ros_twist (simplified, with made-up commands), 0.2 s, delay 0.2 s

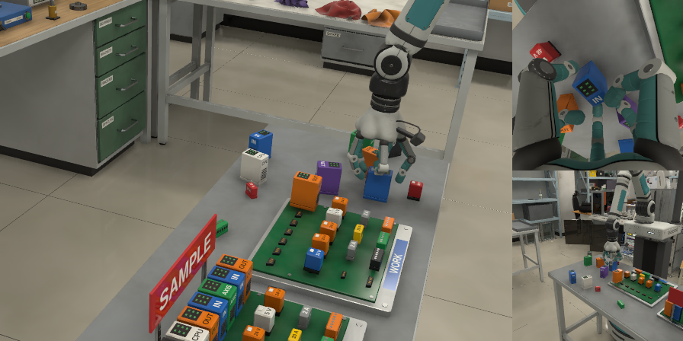R 428 23 46, 0 0 -100, 100 4 0, 57, tips 0 -57 147, 26 -9 109, 15 21 147, -15 21 147, -25 -8 108. Base. Camera 300 1332 685, 25 -85 -46, -94 -32 8

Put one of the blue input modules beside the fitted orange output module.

twist: {linear: {x: 0.000, y: 0.000, z: 0.000}, angular: {x: 0.00, y: 0.00, z: 0.00}}
gripper: {position: 0.050}
thumb: {thumb_x: 0.000, thumb_y: 0.041, thumb_z: 0.001}
index: {index_x: 0.000, index_y: 0.000, index_z: 0.000}
middle: {middle_x: -0.006, middle_y: -0.013, middle_z: 0.000}
ring: {ring_x: 0.010, ring_y: -0.015, ring_z: 0.000}
little: {little_x: 0.000, little_y: 0.000, little_z: 0.000}
cmd_vel: {linear: {x: 0.000, y: 0.000}, angular: {z: 0.00}}
